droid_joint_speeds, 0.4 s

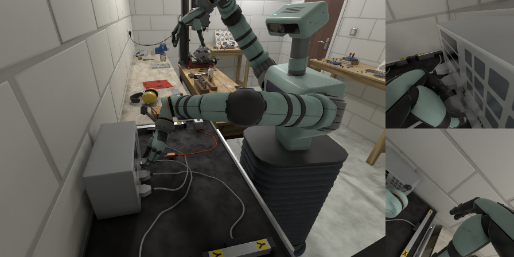R joints 147 45 -87 79 -110 109 -150, 467 -9 365, 0 0 -100, 100 0 0, 81, tips 13 -10 103, 18 89 104, 3 89 105. L joints 107 46 -101 84 108 -121 -145, 626 236 47, 56 12 -82, 21 -98 0, 17, tips 14 -18 105, 15 -57 106, 6 -38 53. Torso joints 229. Base. Camera 519 741 468, -8 -86 -51, -100 8 1

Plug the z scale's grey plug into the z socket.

[-0.01, 0.00, 0.00, -0.01, 0.00, 0.00, -0.01, 0.00, 0.000, 0.000, 0.000, 0.000, 0.000, 0.000, 0.000, 0.000, 0.000, -0.02, -0.03, 0.02, -0.07, -0.03, 0.02, -0.06, 0.99, 0.003, -0.015, -0.006, 0.002, 0.013, -0.009, 0.000, 0.000, 0.000, 0.000, 0.000, 0.000, 0.000]
